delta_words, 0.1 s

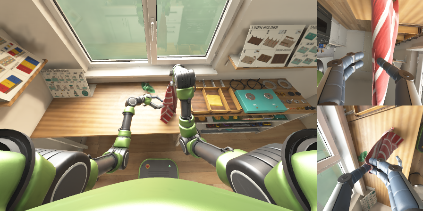R 95 495 489, -7 90 42, -2 42 -91, 0, tips 0 -5 146, 12 6 147, -12 5 147. L 21 700 454, 93 37 -8, 7 3 100, 30, tips 0 24 145, 12 -23 147, -12 -23 147. Base. Head 0 58. Camera 1741, 0 85 53, 100 0 0

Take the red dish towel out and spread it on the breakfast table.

R right 0t500531479i500474485m500475486 L right 15 down 4 tipright 1t500500500i500500500m500500500 B500500500
